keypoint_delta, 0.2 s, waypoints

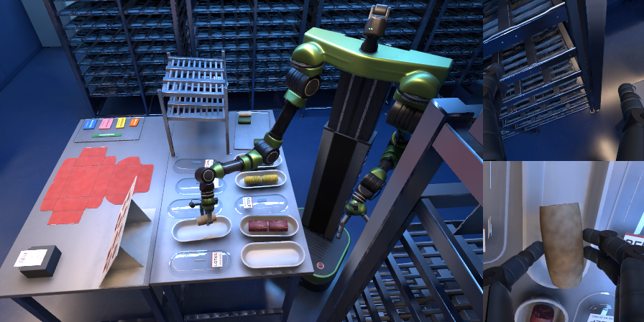R -166 1183 833, -13 99 -4, -36 -1 93, 41, tips 0 -30 145, 12 29 147, -12 29 147. L 488 1084 674, -4 51 -86, -91 35 25, 126, tips 0 75 145, 12 -74 147, -12 -74 147. Base. Camera 1289, 0 69 72, 100 0 0

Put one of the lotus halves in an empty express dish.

R408505483483499517511499496t500508498i500494499m500493499 L501500500499500500499500500 B500500500
